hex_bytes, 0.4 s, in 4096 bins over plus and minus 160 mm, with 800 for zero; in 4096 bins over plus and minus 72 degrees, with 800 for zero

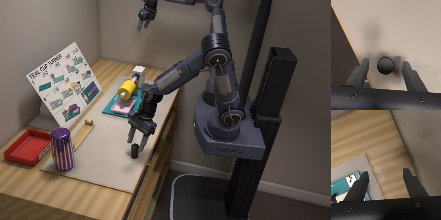R -83 590 1745, -29 94 18, 53 0 85, 60. L -51 819 971, -23 94 -25, -72 0 69, 58. Base. Camera 892, 5 55 83, 100 -9 0

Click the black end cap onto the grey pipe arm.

8037FB80380080080073C7B880291180080080078E800800800
